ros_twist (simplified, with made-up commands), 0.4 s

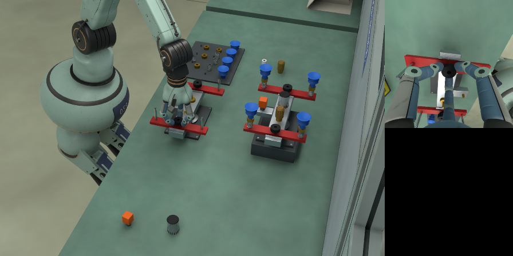R 345 -222 95, 0 0 -100, -92 40 0, 25, tips 0 -21 146, 18 10 147, -18 11 147. Base. Camera 780 -1466 1230, -22 71 -66, 96 29 -1

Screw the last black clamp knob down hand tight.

twist: {linear: {x: -0.001, y: 0.001, z: 0.000}, angular: {x: 0.00, y: 0.00, z: 0.63}}
gripper: {position: 0.041}
thumb: {thumb_x: 0.000, thumb_y: -0.019, thumb_z: 0.001}
index: {index_x: 0.017, index_y: 0.010, index_z: -0.001}
middle: {middle_x: -0.017, middle_y: 0.009, middle_z: -0.001}
cmd_vel: {linear: {x: 0.000, y: 0.000}, angular: {z: 0.000}}
